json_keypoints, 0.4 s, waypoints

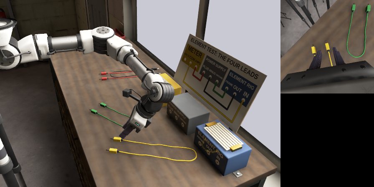R 535 -346 55, -42 39 -82, 68 73 0, 36. Base. Camera 221 -979 671, 43 72 -54, 85 -52 0
{"arm": {"points": [585.7, -392.8, 153.5, 516.1, -366.3, 55.2, 554.6, -325.0, 55.3]}, "base": [0.0, 0.0, 0.000]}

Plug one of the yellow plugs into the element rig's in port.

{"arm": {"points": [568.3, -373.3, 115.5, 498.0, -349.5, 17.1, 535.0, -306.8, 17.2]}}
